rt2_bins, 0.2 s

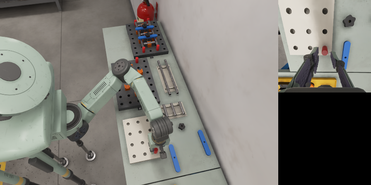R 599 -170 86, 0 0 -100, 100 0 0, 33. Base. Camera 462 -431 1006, 11 54 -84, 98 -20 0

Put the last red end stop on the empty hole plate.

0 128 128 126 128 128 128 185 128 128 128
